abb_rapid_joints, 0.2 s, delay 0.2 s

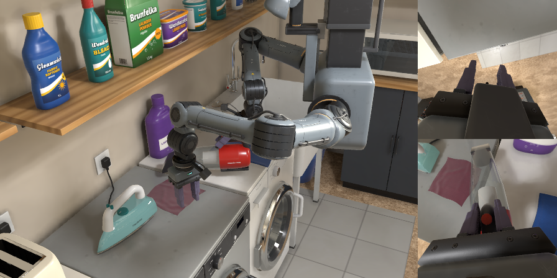R joints 107 21 -115 131 -72 -42 9, 451 -69 161, 66 12 -74, 17 -99 0, 29. L joints 134 61 -131 104 -84 18 83, 451 418 237, 0 0 -100, -68 -73 0, 44. Torso joints 514. Base. Camera 119 1432 1042, 21 -85 -49, -98 -21 -5
T_ROB_R: MoveAbsJ [106.9,21.2,-114.6,131.5,-72.3,-41.8,9.4], vmax, fine, tool0;
T_ROB_R: g_MoveTo 28.9;
T_ROB_L: MoveAbsJ [133.6,61.5,-130.9,103.9,-84.1,18.2,83.4], vmax, fine, tool0;
T_ROB_L: g_MoveTo 44.3;
Set_torso [513.8];
Set_base [0.0,0.0,0.0];

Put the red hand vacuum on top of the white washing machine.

T_ROB_R: MoveAbsJ [113.4,6.3,-123.0,129.2,-78.6,-34.9,40.0], vmax, fine, tool0;
T_ROB_R: g_MoveTo 0.0;
T_ROB_L: MoveAbsJ [133.5,61.4,-130.9,103.9,-84.0,18.2,83.4], vmax, fine, tool0;
